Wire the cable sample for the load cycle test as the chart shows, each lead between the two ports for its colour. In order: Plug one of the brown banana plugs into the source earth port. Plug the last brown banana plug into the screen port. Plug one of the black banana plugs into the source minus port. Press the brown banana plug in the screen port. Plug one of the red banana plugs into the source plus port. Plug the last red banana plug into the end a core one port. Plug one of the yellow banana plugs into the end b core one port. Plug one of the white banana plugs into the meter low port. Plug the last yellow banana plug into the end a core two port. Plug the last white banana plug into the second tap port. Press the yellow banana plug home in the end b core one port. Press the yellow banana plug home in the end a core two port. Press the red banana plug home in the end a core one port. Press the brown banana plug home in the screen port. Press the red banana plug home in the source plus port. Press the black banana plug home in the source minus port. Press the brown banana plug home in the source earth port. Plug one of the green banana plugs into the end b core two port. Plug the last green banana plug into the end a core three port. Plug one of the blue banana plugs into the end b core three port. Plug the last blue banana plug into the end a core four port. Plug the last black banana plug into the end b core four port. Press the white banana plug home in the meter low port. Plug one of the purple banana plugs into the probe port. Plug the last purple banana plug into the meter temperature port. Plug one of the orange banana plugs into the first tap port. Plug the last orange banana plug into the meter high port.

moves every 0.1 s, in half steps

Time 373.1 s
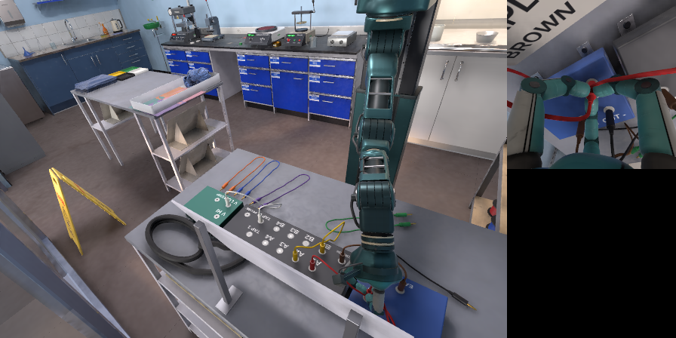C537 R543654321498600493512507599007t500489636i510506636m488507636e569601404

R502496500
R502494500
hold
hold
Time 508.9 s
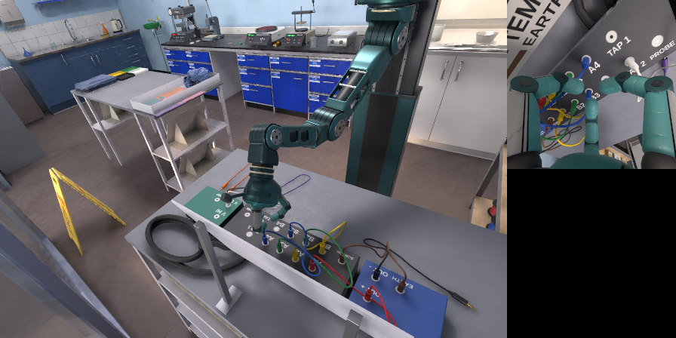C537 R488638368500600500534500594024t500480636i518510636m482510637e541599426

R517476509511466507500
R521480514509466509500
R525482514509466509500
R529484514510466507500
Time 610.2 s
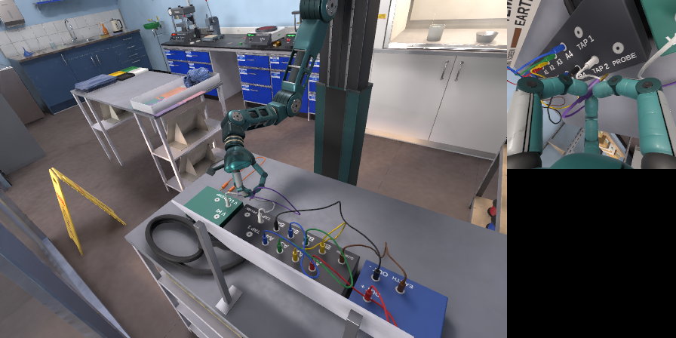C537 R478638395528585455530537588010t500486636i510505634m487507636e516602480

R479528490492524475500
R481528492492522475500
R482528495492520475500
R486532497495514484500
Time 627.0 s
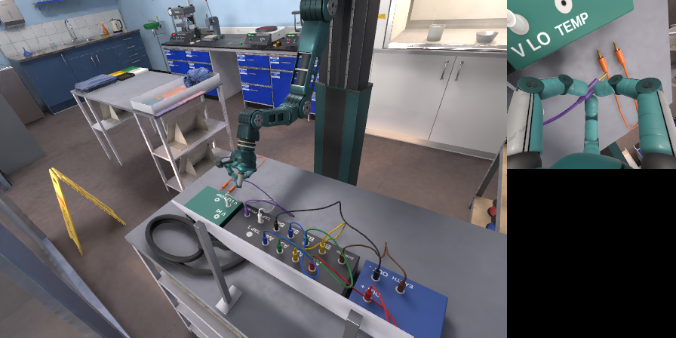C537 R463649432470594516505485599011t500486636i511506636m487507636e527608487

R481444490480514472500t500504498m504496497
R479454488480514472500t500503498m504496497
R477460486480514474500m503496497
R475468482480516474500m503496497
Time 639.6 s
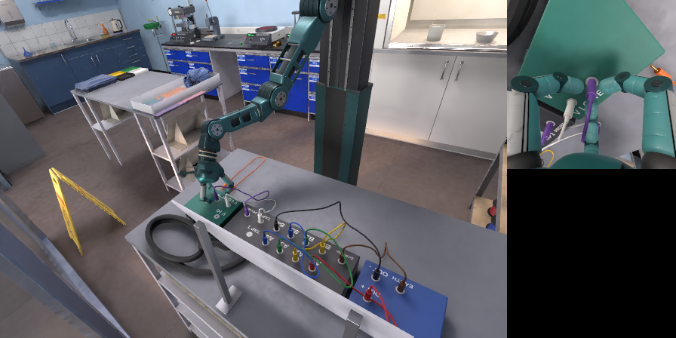C537 R444654415503600496547502588024t500480636i518510636m482510636e503591474

R502446504
R505426508
R507430513504492500500
R507454513510480503500
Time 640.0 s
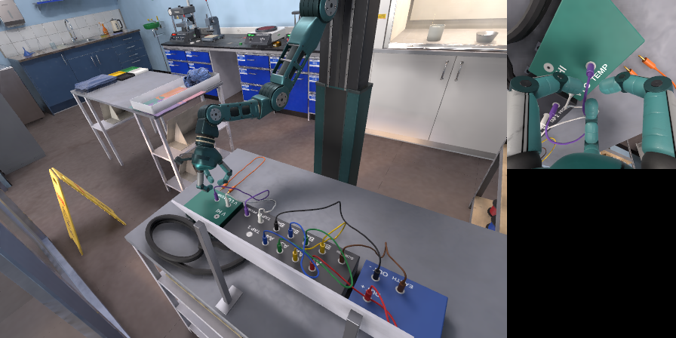C537 R445640417502600496546502589024t500480636i517510636m482510636e503592475

R505474512513470507500
R505482512513468507500
R507486515513468507500
R507488517511466507500
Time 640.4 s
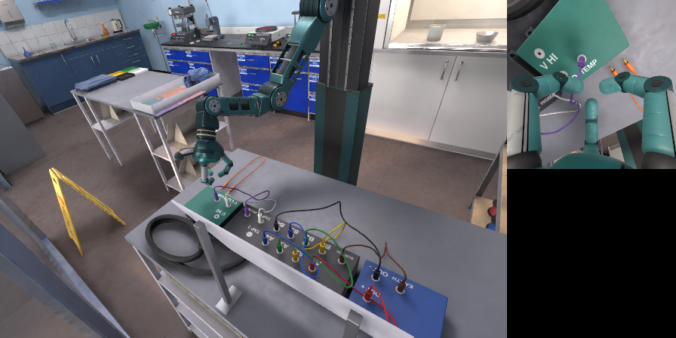C537 R446635420496600506524495597024t500480636i517510636m482510636e503591474

R508492521510464507500
R508494523510466507500
R510498523508466507500
R508500523506466506500
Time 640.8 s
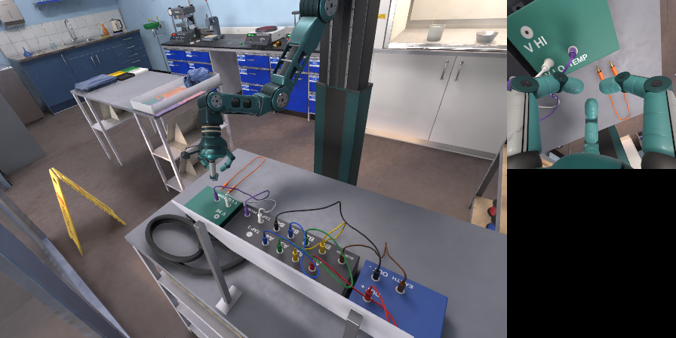C537 R448634425488599510499489599024t500480636i517510636m482510636e504593475

R508502523506464506500
R510506525504464504500
R508508525502464504500
R508512527502466506500
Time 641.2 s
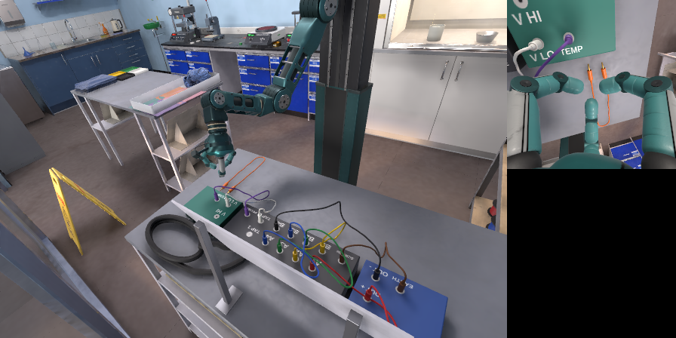C537 R449635430481598509473486595024t500480636i517510636m482510636e506596479

R508516525500466506500
R508518525500464506500
R508520525498464506500
R508522523496464504500
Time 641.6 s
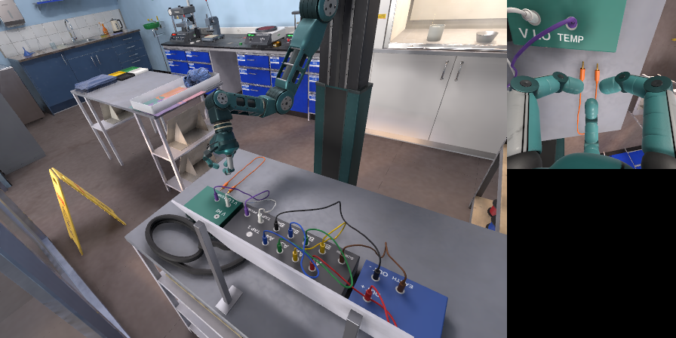C537 R451639435474597502449485585024t500480636i517510636m482510636e509600484

R508524521496466504500
R506524521494466506500
R507526519494466506500
R507526517492466505500
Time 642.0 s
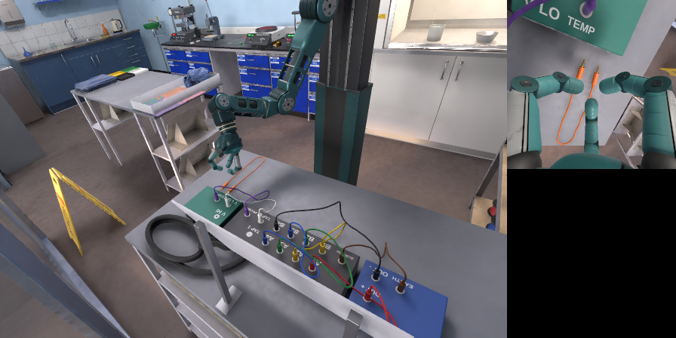C537 R452644439472595490430486570024t500480636i517510636m482510636e512603489

R507528513490466505500
R505530510490466505500
R506530506488466505500
R506530504488466505500
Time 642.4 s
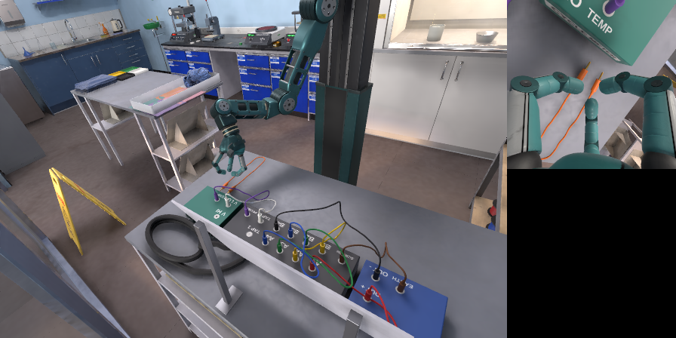C537 R454650441472593475415488551024t500480636i517510636m482510636e513605493

R504530502486466505500
R502532502486468505500
R502534500486468505500
R500534500484468505500
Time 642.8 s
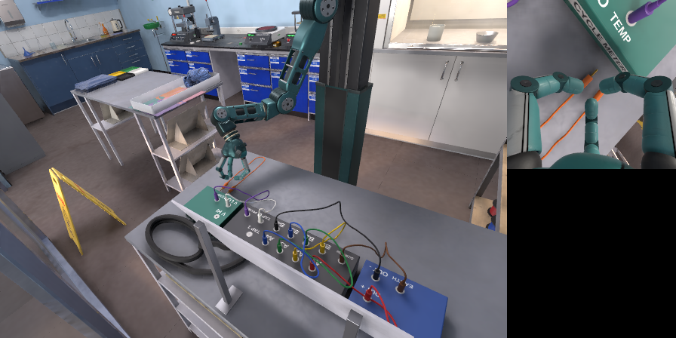C537 R455656441476589461406489532024t500480636i517510636m482510636e512605495

R500534500486476505500
R500538500492488503500
R502532498
hold
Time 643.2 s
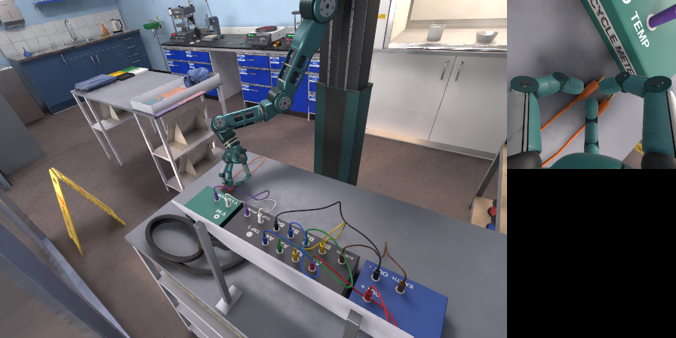C537 R455664440480584450403488519024t500480636i517510636m482510636e510604496

R502502500
hold
hold
R498508498502500502500
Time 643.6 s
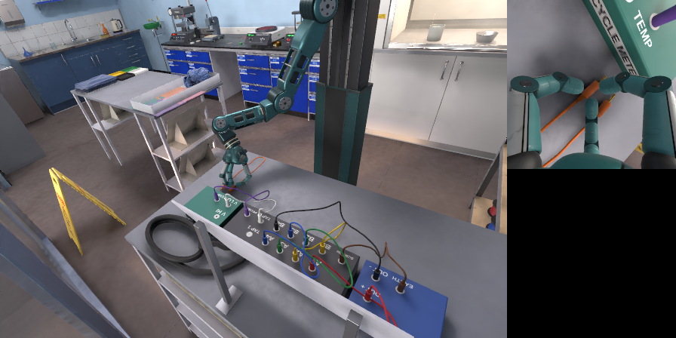C537 R455665440480585450403488519024t500480636i517510636m482510636e511604496

R494514496
R494512496504498502500
R496510500504500504500
R496510502504500506500
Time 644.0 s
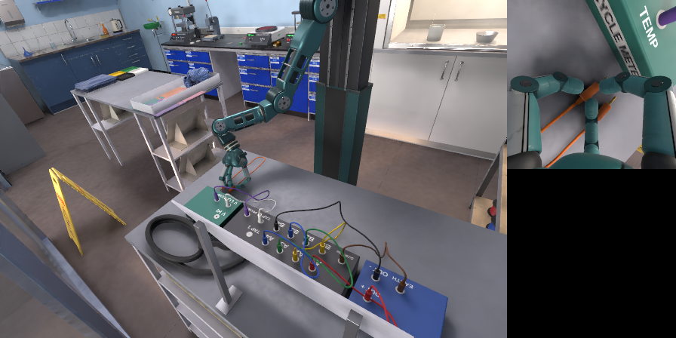C537 R454667440478585452403485518023t500480636i517510636m483510636e510604495

R498510504505500508500
R498510504507500509500
R498510502505500508500m498501502
R496506502506500506500m499500501
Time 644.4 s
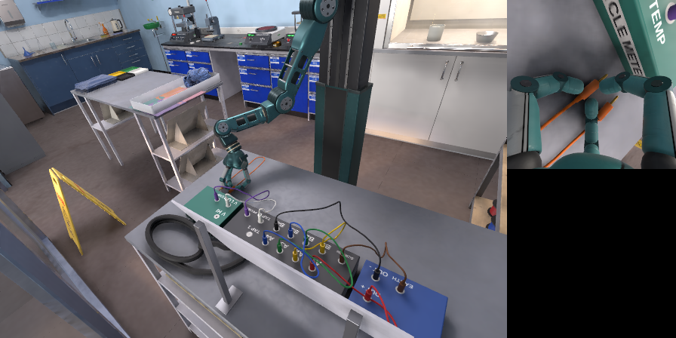C537 R453669441474586455404480518023t500480636i517510636m483510636e512605495

R498504502504500504500
hold
R500502500
hold
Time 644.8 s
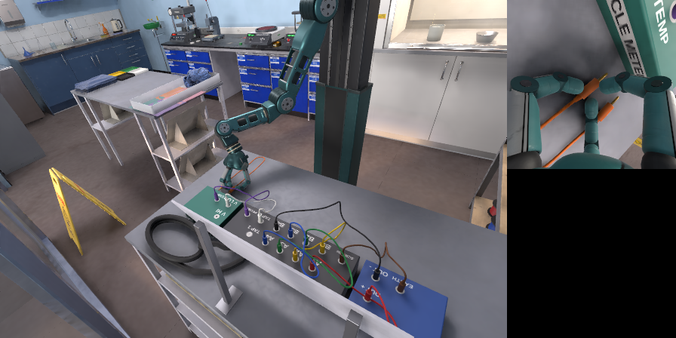C537 R453670441471586457404476517023t500480636i517510636m483510636e512605495

hold
R502502498
hold
R504502498
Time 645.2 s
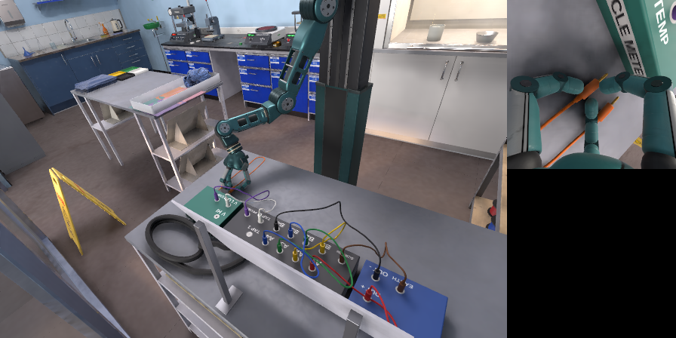C537 R453670441471586457404476517023t500480636i517510636m483510636e512605495

R502502498
hold
hold
hold
R500504498t500505500i496498500m504498500
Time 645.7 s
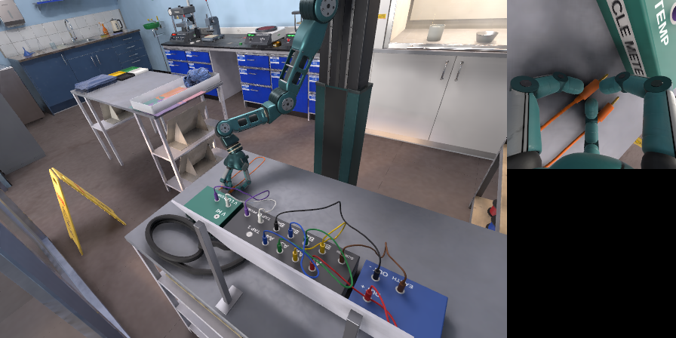C537 R453670441471586458404476517023t500480636i517510636m483510636e513605495

hold
Rt500505500i496498500m504498500
R502504500t500504500i496498500m504498500
Rt500500499i498499499m501499499
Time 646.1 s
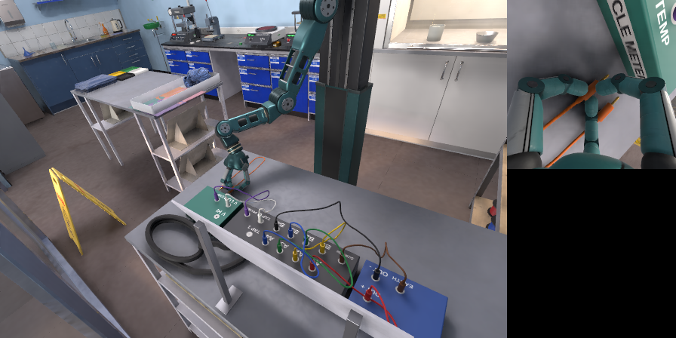C537 R453670441471586458404476517013t500486636i513508636m487508636e513605495

Rt500501498i496498497m504498497
Rt500502498
Ri497498499
Ri499500501
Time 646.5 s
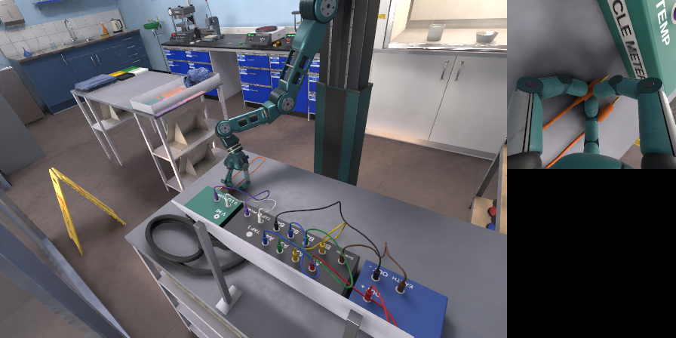C537 R453670441471586457404476517011t500485636i510506634m487507636e513605495

hold
R500502498t500503498m504497498
R500496498i501500501m504497498
R500488498
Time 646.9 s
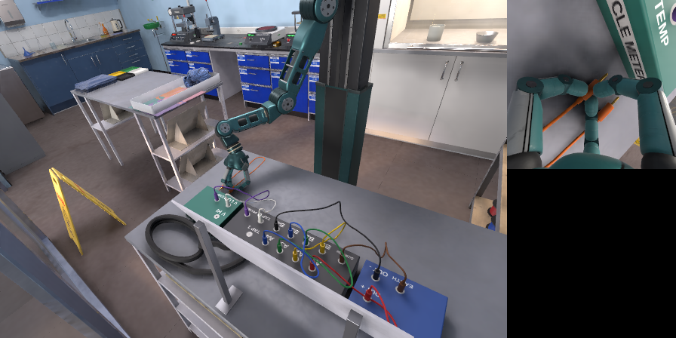C537 R453669441471586457404477517011t500485636i510506635m487507636e513605495

R500482500t500502499m503497498
R500480500i502501501m502497498
R500474500m502497498
R500470500t500501499i500500499m502498498
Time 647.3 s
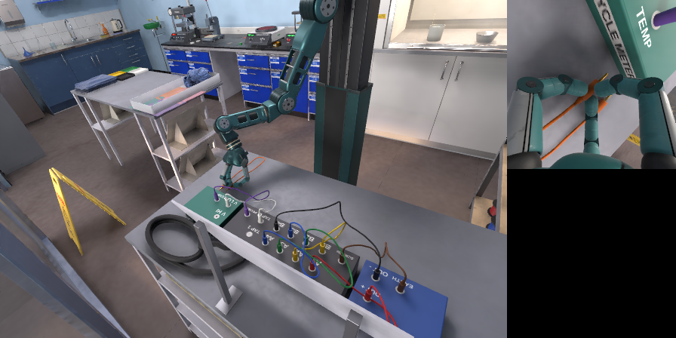C537 R453664440471586457404477517012t500485636i512507635m487507636e513605495

R502482500i499499499m502498498
R500494500m502498498
Rm502498498
Ri500500501m502498498
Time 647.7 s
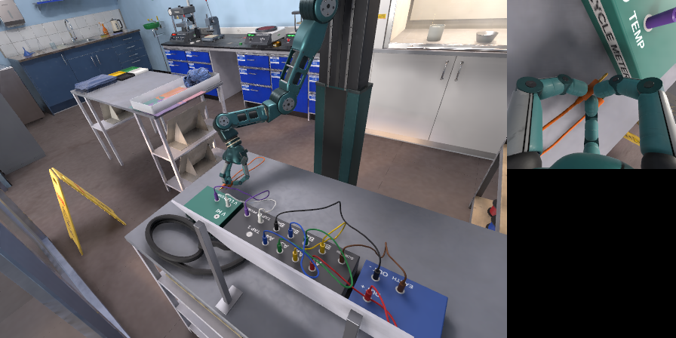C537 R453663440471586457404477517011t500485636i511506634m488507636e513605495

R502498500500502500500
R504486500500508498500t500502499m502497498
R508472501502514496500m502497498
R514454499502522494500i500500499m502497498
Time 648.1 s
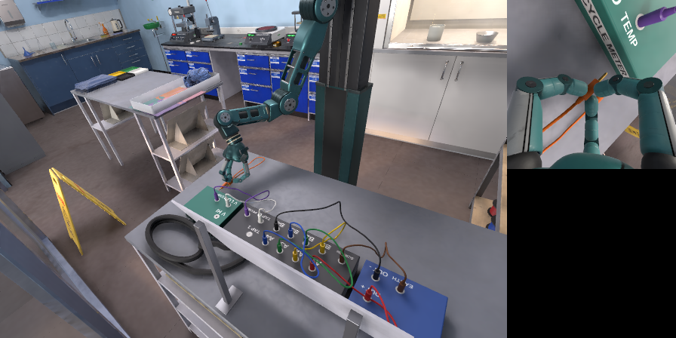C537 R455658441470587460405478524011t500485636i511506635m488507636e515606495

R518442495503530490500m502497498
R521438490501534488500i499499499m502497498
R521442486501534488500m503497498
R519448483501532488500t500503499i498499500m503496497
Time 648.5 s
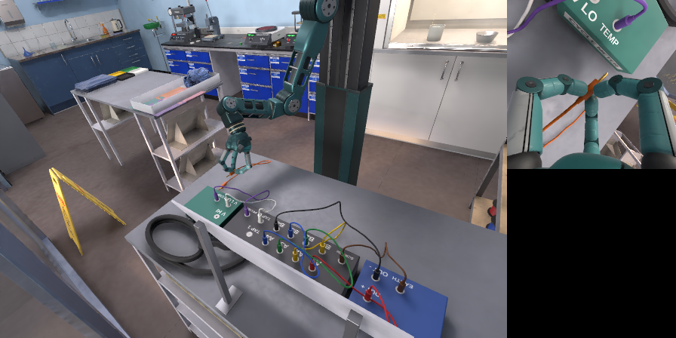C537 R458647439468589468412485544011t500485636i510506634m488507636e518608495

R520452479499532486500i499500500m503497497
R518454475499532484500t500502499i500500501m502497498
R518458471499532484500m502497498
R519462467497530484500m502497498
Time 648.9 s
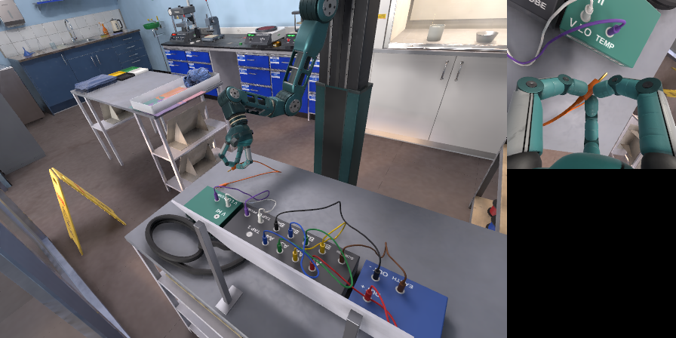C537 R463636433472593476425495566010t500485636i510506635m488507636e518607492

R521466466497530484500m503497498
R519468461497530482500m502497498
R519470459496530480500m503497498
R517474459496528480500m502497498
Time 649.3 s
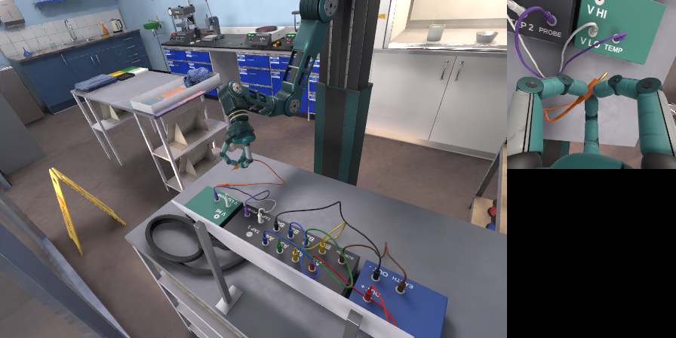C537 R467630426479595479440505580010t500485636i510506635m488507636e516605487

R515476457496528480500m503497498
R514478455496528480500m502497498
R512480453496528480500m502497498
R510484451496526480500i500499499m503496497
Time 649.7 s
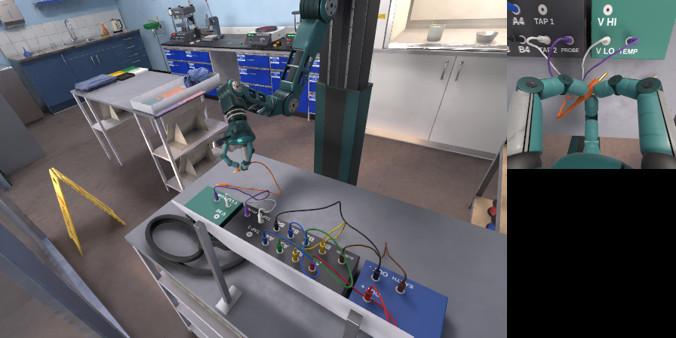C537 R470625415491597479462516591010t500485636i510506635m488507636e514602482

R510486449494526477500m502497497
R510488449494526477500m503496497
R510490449494524475500i501500500m502497497
R506492448494524475500i500500501m503496498
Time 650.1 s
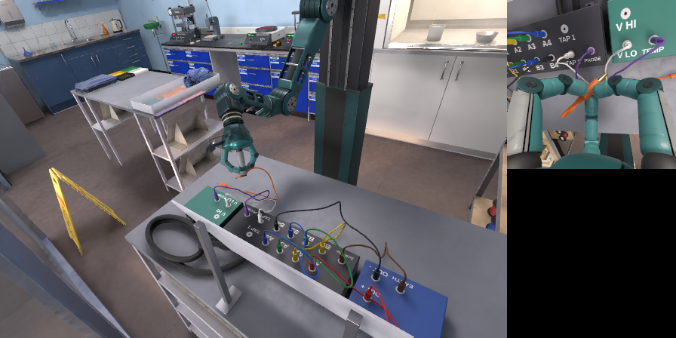C537 R472623405503597476481524595010t500485636i510506634m488507636e512598476

R506494448494524475500i501500501m502497498
R506494448492522475500i500499501m503496498
R504496448492522475500t500503499i499499500m503496497
R504500450492522475500i499499499m503496496
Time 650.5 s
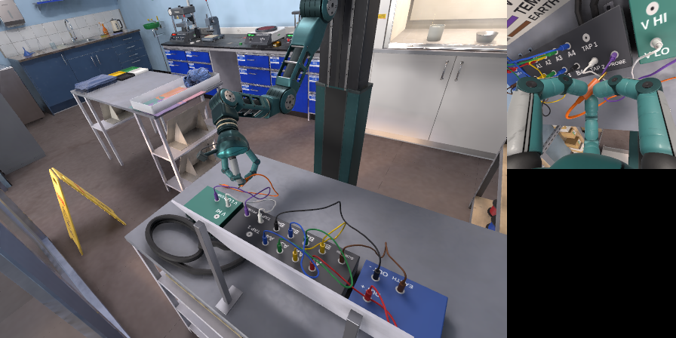C537 R474622392518593469505531595010t500485637i510506635m488507636e509594471

R504500452492522473500i500499499m503496497
R502502454492522473500t500503498i500499499m503496497
R499504456492522473500i501500500m503496497
R501508460492520473500i499500500m503496497
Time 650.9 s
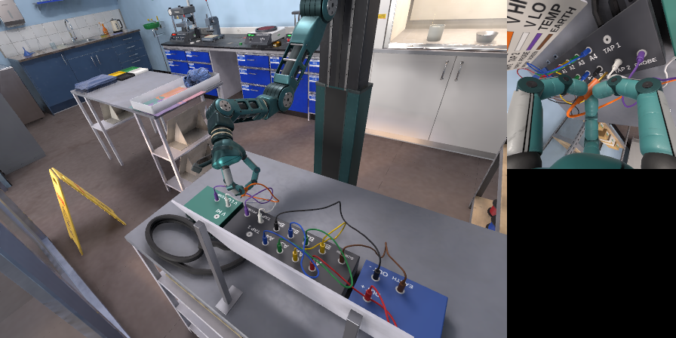C537 R475622382531586460527532591010t500485637i509505634m488507636e507590468

R499508462490518473500m503496497
R499512466490518471500t500502498m503496497
R496516470492518473500i501501501m502497498
R498518476495514482500t500502499m502497498
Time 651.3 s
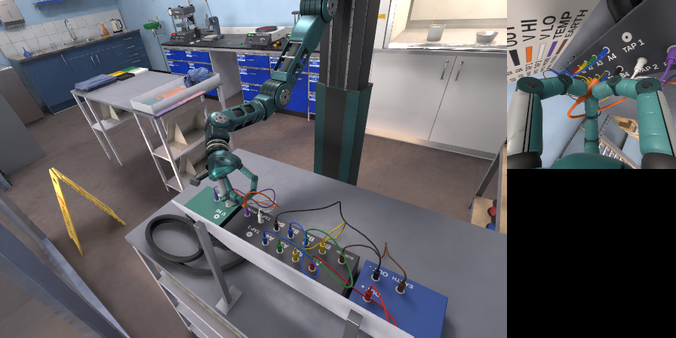C537 R475625374542576451544530584010t500485636i509505634m488507636e505586465

R500516480497508490500m502497498
R503510488498504496500m502497498
Rm502497498
Rm502497498
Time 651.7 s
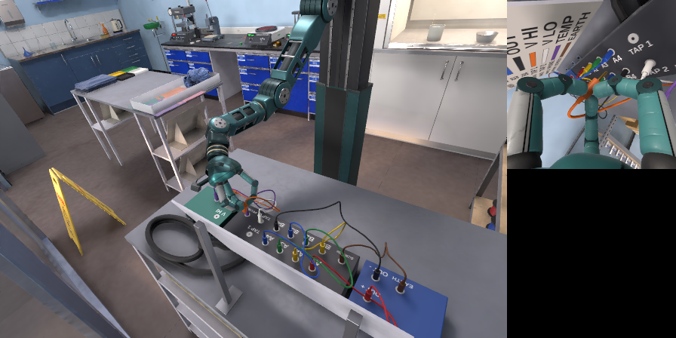C537 R475627372543574449547530583010t500485637i510506634m488507636e504585464

Rm502497498
R500502500m502498498
R500510500m502498498e500510500
R500524500m502498498e500524500
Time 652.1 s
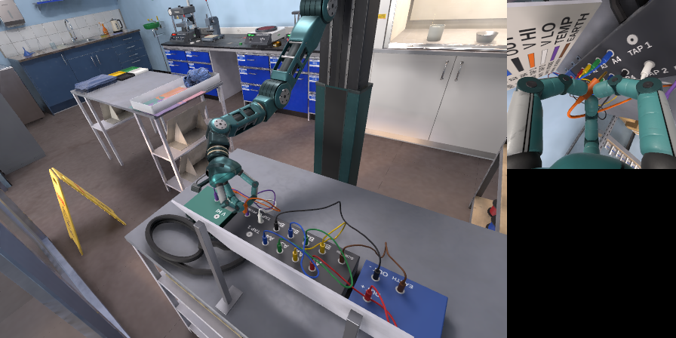C537 R475628372543575449547530583010t500485637i510506634m488507636e504585464

R500538500m502498499e500536500
R498550500m502498499e498540500
R498550500m502498498e498542500
R500546500m502498498e500542500
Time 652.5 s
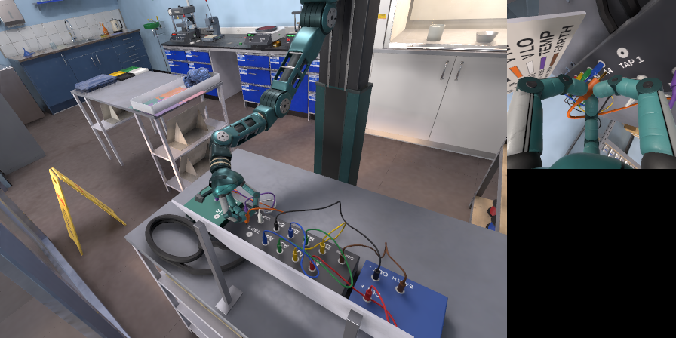C537 R475639372543574449547530583010t500485637i510506634m488507636e504594464

R500540500m502498498e500540500
R500538500m502498498e500540500
R500538500m501498498e500542500
R500530500m501498498e500544500
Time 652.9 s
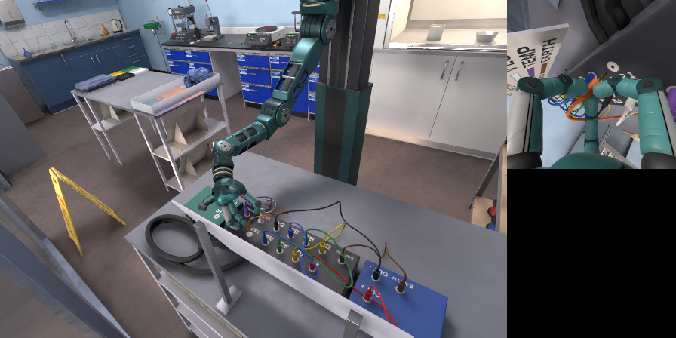C537 R475647372543575449547530583010t500485637i510506634m488507636e504602464

R500516500m502498498e500530502
Rm502497499
Rm502497499
Rm502497498
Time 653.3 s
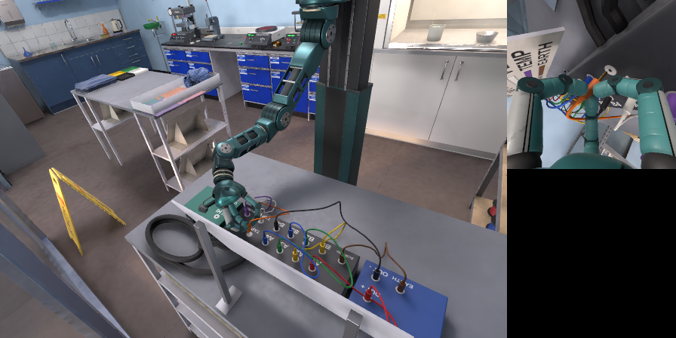C537 R475648372543575449547530583010t500485637i510506635m488507636e504606464

Rm502497498
Rm502497498
R500502500m501497498
R502504502m501497498
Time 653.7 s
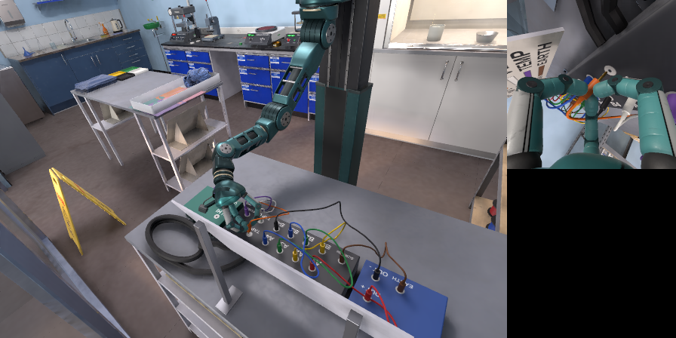C537 R475648372543575449547530583010t500485637i510506635m488507636e504606464

R504506504m501497498
R502508504m501497498
R500508502m501497498
R500508500m501497499
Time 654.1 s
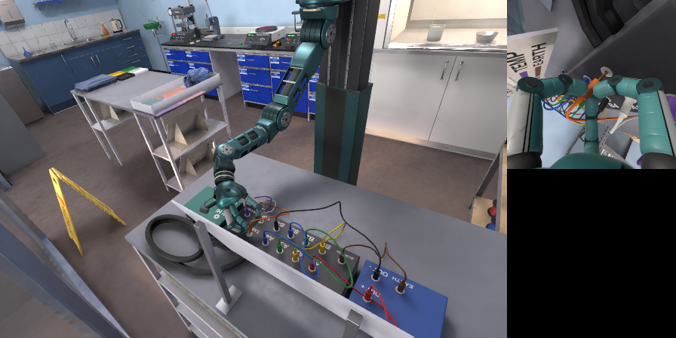C537 R475650373543575449547530583010t500485637i510506635m488507636e505607464

R500506500m501497499
R500504500m501497499
Rm502497498
Rm501497498
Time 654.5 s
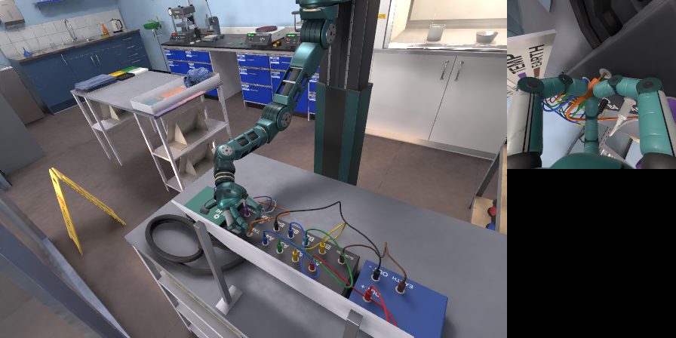C537 R475651373543574449547530583010t500486637i510506635m488507636e505607464

Rm502497498
Rm502497498
Rm502497498
R498500502500500498500m502497498
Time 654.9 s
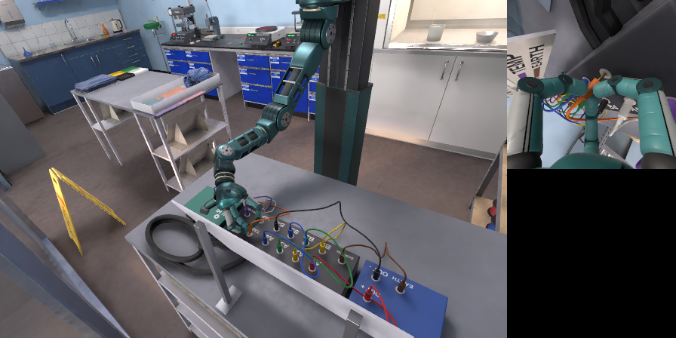C537 R475651373543574449547530583010t500485637i510506635m488507636e505607464

R498500502502500498500m502497498
R496502504504500500500m501497499
R496502506506498502500m501497499
R496502506510496507500m501497499
